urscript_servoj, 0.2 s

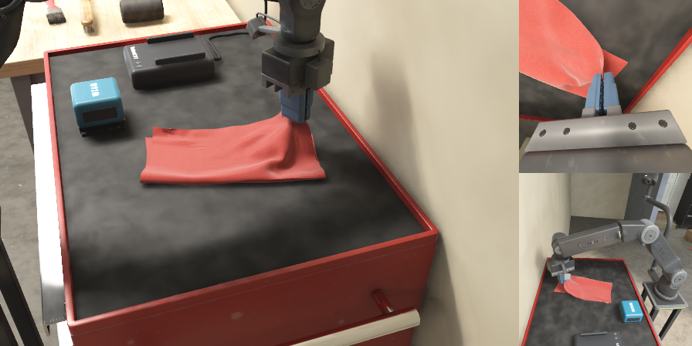R joints -6 40 67 0 73 68, 545 7 1024, 0 0 -100, 88 47 0, 2. Camera 266 -672 1493, 24 74 -63, 95 -31 -1
servoj([-0.1027, 0.7067, 1.1663, -0.0003, 1.2720, 1.1876])
rq_move(249)

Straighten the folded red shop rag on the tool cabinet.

servoj([-0.1107, 0.7501, 1.1513, -0.0003, 1.2434, 1.1955])
rq_move(242)
